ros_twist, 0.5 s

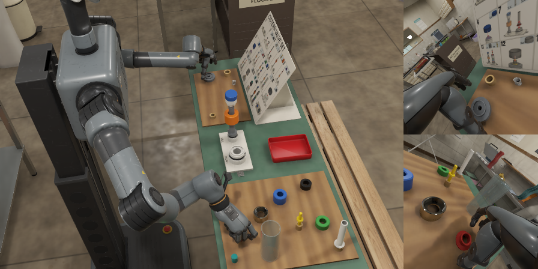R 419 -352 21, -1 -1 -100, 63 -78 0, 40, tips 17 3 124, 27 76 109, 6 44 75, -13 40 67. L 448 500 58, 0 0 -100, -52 -86 0, 96, tips 17 13 122, 29 -106 123, 6 -107 124, -13 -41 67. Base. Camera 283 -1166 1310, 4 71 -70, 99 -14 -8

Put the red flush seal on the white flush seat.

right_twist: {linear: {x: 0.000, y: 0.000, z: -0.028}, angular: {x: 0.00, y: 0.00, z: 0.00}}
right_gripper: {position: 0.028}
right_thumb: {thumb_x: 0.000, thumb_y: 0.017, thumb_z: -0.014}
right_index: {index_x: -0.001, index_y: -0.013, index_z: -0.003}
right_middle: {middle_x: 0.000, middle_y: 0.000, middle_z: -0.004}
right_ring: {ring_x: 0.000, ring_y: 0.000, ring_z: 0.000}
left_twist: {linear: {x: 0.000, y: 0.000, z: 0.000}, angular: {x: 0.00, y: 0.00, z: 0.00}}
left_gripper: {position: 0.096}
left_thumb: {thumb_x: 0.000, thumb_y: 0.000, thumb_z: 0.000}
left_index: {index_x: 0.000, index_y: 0.000, index_z: 0.000}
left_middle: {middle_x: 0.000, middle_y: 0.000, middle_z: 0.000}
left_ring: {ring_x: 0.000, ring_y: 0.000, ring_z: 0.000}
cmd_vel: {linear: {x: 0.000, y: 0.000}, angular: {z: 0.000}}
